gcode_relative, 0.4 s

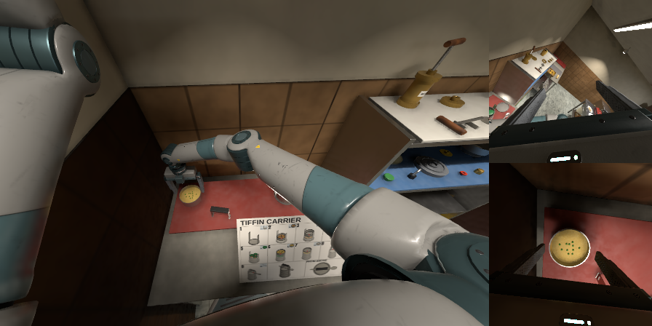R 648 138 88, -1 0 -100, -20 -98 0, 128. L 342 -85 990, -23 -94 -24, -63 -5 77, 128. Head -15 48. Camera 134 -19 809, 64 -17 -74, -26 -97 0

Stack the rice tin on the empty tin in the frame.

T1 G91 G1 X0.2 Y0.6 Z-2.1 A0.3 B-0.2 C0.0 S128.0
